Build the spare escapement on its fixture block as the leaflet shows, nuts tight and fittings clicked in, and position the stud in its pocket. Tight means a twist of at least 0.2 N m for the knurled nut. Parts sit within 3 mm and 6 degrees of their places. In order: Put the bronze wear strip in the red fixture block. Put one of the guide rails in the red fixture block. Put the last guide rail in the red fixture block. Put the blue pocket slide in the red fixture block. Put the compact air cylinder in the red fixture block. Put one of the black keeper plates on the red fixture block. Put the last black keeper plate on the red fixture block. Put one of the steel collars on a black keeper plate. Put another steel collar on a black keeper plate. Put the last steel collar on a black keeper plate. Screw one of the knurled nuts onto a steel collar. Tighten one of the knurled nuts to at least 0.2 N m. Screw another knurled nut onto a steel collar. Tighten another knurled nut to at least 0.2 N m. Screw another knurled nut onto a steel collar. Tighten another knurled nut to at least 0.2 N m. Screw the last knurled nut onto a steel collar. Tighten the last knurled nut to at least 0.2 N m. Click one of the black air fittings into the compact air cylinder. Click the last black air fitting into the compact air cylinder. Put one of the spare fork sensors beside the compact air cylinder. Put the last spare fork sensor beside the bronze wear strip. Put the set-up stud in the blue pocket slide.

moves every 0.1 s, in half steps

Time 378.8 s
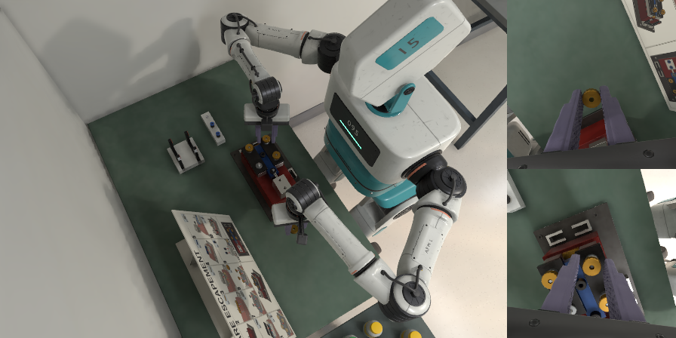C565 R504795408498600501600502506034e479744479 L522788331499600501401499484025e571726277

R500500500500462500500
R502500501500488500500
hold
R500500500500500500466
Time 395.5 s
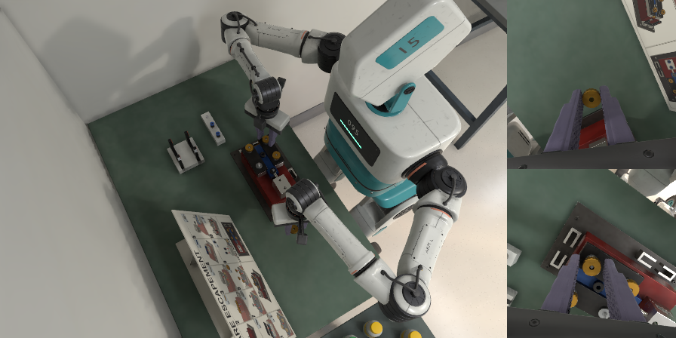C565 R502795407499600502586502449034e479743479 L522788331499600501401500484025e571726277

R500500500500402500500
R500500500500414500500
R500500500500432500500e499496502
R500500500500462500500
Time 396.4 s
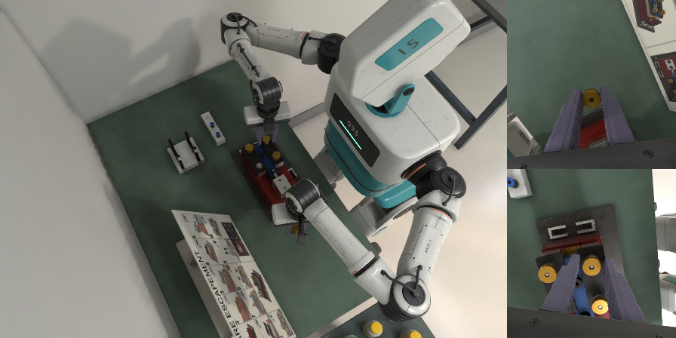C565 R504795408497600501598502518034e479744479 L522788331499600501401500484025e571726277

hold
hold
hold
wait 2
R498502499500516500500
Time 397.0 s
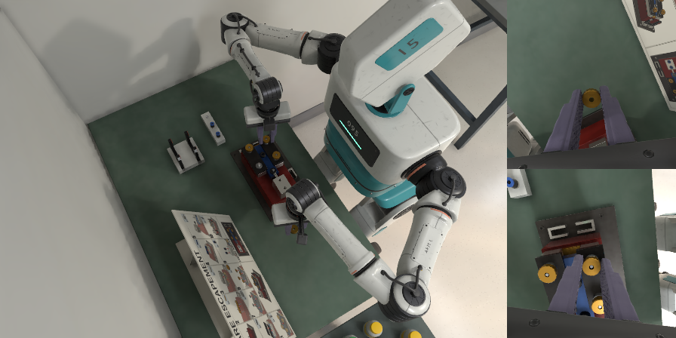C565 R504795408498600501598502518025e479744479 L522788331499600501401500484025e571726277

R498502499500534500500
R498502499500554500500
R500502500500570500500
R500502500500586500500
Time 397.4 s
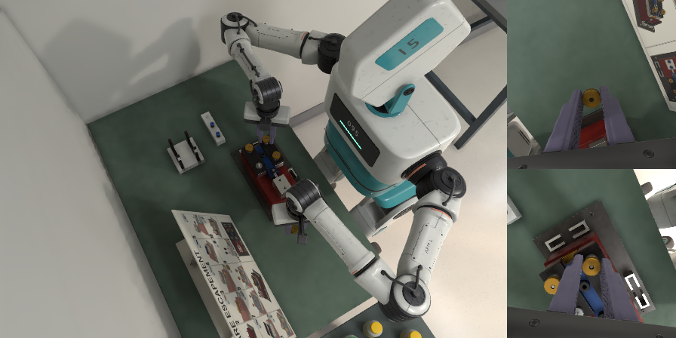C565 R503795407498600502598502479025e479744479 L522788331499600501401499484025e571726277

R500504500500596500500
R500504500500600500500
R500504500498602499500
R499502502500602500500e502492507
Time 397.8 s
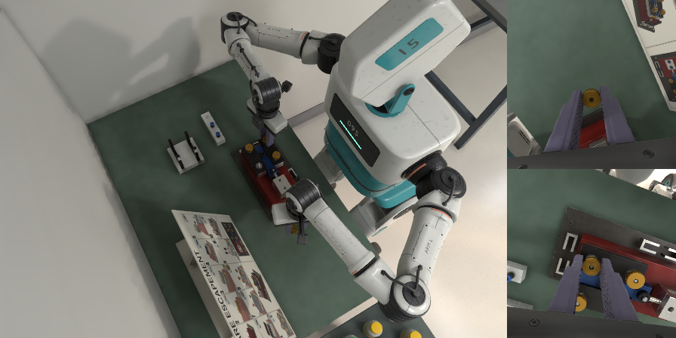C565 R501795408500600502557502418025e479743479 L522788331499600501401499484025e571726277

R499502502500600500500
R499502502500600500500
R499502502500602500500
R500502500500602500500
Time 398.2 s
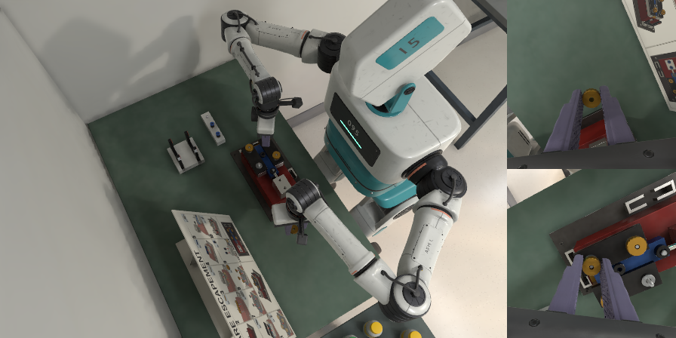C565 R500795409501600502483502401025e479742480 L522788331499600501401499484025e571726277

R500502500500602500500e501490504
R500500500500600500500
R500500500500600500500
R500502500500602500500
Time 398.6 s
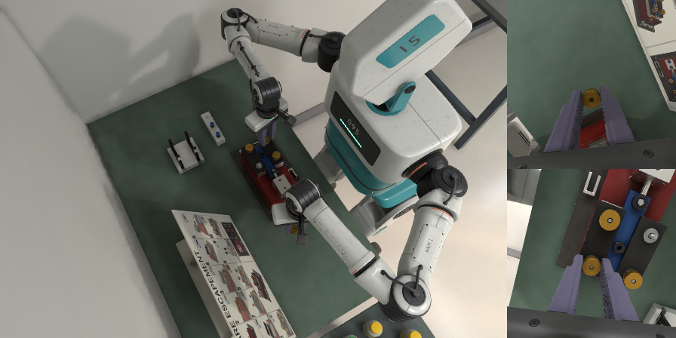C565 R500795411502600500419502441025e479741480 L522788331499600501401500484025e571725277

R500502500500602500500
R500500500500600500500
R500500500500600500500e499490502
R500500500500602500500
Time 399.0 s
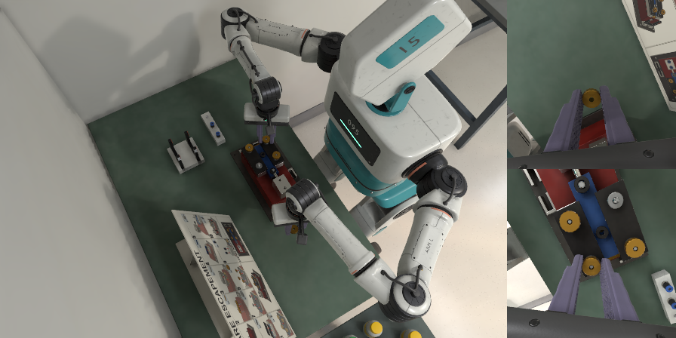C565 R502795412502600499401502515025e479739480 L522788331499600501401499484025e571726277

R500500500500602500500
R500500500500602500500
R500500500500602500500
R500502500500600500500
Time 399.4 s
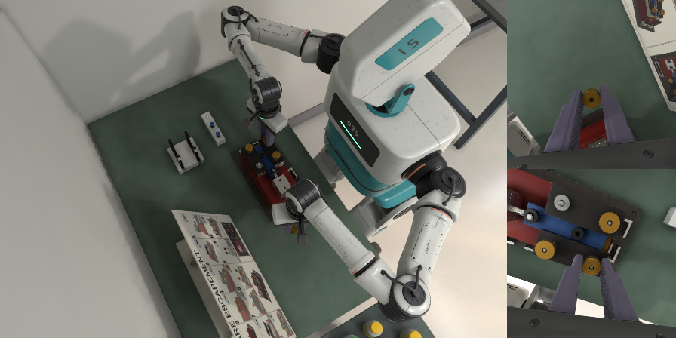C565 R504795412500600498440502580025e479739480 L522788331499600501401500484025e571726277

R500502500500600500500
R500502500500602500500e500492500
R500502500500602500500
R500502500500600500500
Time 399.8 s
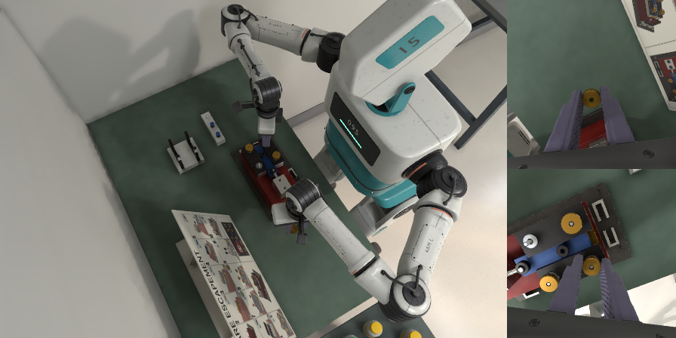C565 R505795411499600498513502599025e479737481 L522788331499600501401499484025e571725277

R500502500500598500500
R500502500500586500500e500492500 Le499500502
R500500500500568500500
R500500500500540500500
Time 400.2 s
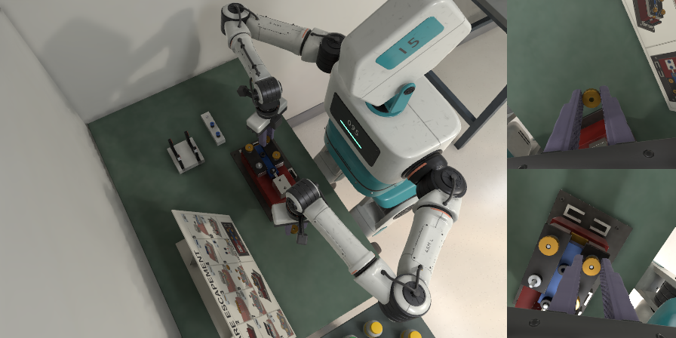C565 R505795409498600499570502571025e479736481 L522788331499600501401500484025e571726277

hold
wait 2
R500500500500500500514
R500500500500500500509
hold
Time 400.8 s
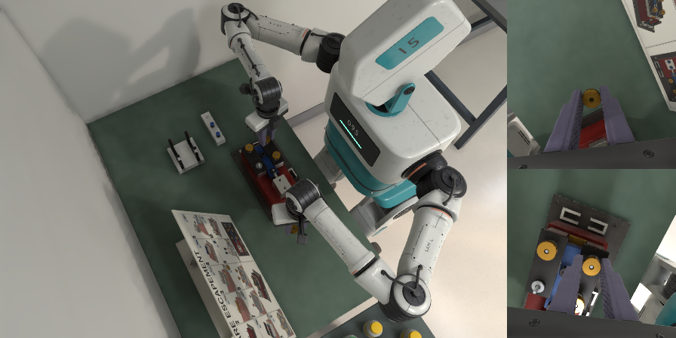C565 R505795409498600500575502567025e479736481 L522788331499600501401500484025e571725277

hold
hold
hold
R500500500500492500500
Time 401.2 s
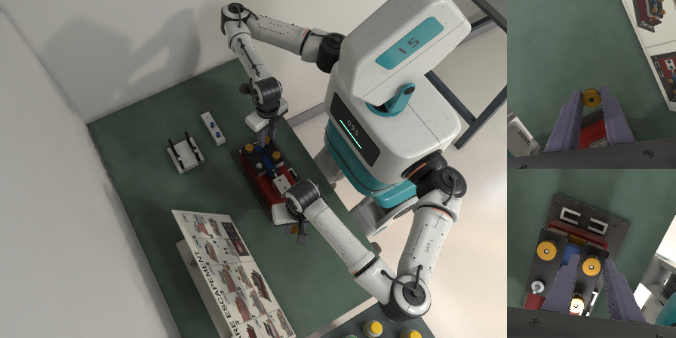C565 R505795409498600500574502567034e479736481 L522788331499600501401500484025e571725277

R500500500500476500500
R500502500500458500500
R500502500500438500500
R500500500500422500500
